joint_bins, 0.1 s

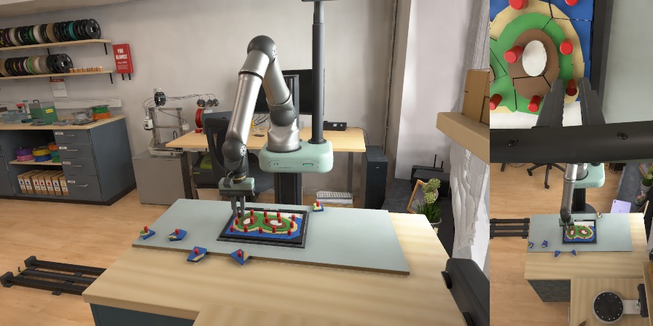R joints 6 41 -8 110 10 30 -24, 515 -99 50, 0 0 -100, 6 -100 0, 16. Torso joints 594. Base. Camera 1441 170 544, -92 -24 -31, -23 97 -6

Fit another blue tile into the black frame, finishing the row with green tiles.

128 128 128 128 128 128 128 69 128 128 128 128
